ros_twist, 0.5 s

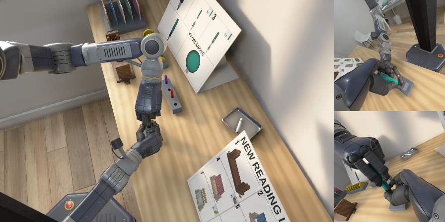R 404 273 848, -7 94 -34, 100 7 0, 0, tips 17 36 124, 16 58 125, 6 45 62, -10 43 56, -22 42 51. L 405 270 903, 0 0 -100, 30 95 0, 9, tips 17 -35 124, 24 -56 124, 5 -60 125, -10 -43 56, -22 -42 51. Base. Camera 484 -205 1666, -1 54 -84, 100 -7 -6

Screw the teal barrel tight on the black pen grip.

right_twist: {linear: {x: 0.000, y: 0.000, z: 0.000}, angular: {x: 0.00, y: 0.00, z: 0.00}}
right_gripper: {position: 0.000}
right_thumb: {thumb_x: 0.000, thumb_y: 0.000, thumb_z: 0.000}
right_index: {index_x: 0.000, index_y: 0.000, index_z: 0.000}
right_middle: {middle_x: 0.000, middle_y: 0.000, middle_z: 0.000}
right_ring: {ring_x: 0.000, ring_y: 0.000, ring_z: 0.000}
right_little: {little_x: 0.000, little_y: 0.000, little_z: 0.000}
left_twist: {linear: {x: 0.000, y: 0.000, z: -0.001}, angular: {x: 0.00, y: 0.00, z: 0.79}}
left_gripper: {position: 0.026}
left_thumb: {thumb_x: -0.002, thumb_y: 0.027, thumb_z: 0.003}
left_index: {index_x: 0.001, index_y: -0.028, index_z: 0.005}
left_middle: {middle_x: 0.000, middle_y: -0.019, middle_z: 0.003}
left_ring: {ring_x: 0.000, ring_y: 0.005, ring_z: 0.009}
left_little: {little_x: -0.001, little_y: 0.002, little_z: 0.004}
cmd_vel: {linear: {x: 0.000, y: 0.000}, angular: {z: 0.000}}
